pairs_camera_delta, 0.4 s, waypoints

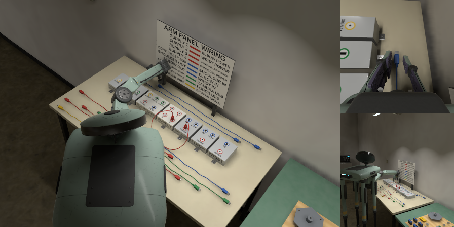R -165 -236 2261, -51 16 84, 65 -58 50, 28. Base. Camera 1586, 6 -67 -74

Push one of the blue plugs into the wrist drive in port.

position x=-2 y=+16 z=+18 rotation rx=+0.0 ry=+0.0 rz=+0.0 | base forward=+0 left=+0 turn_left=+0.0
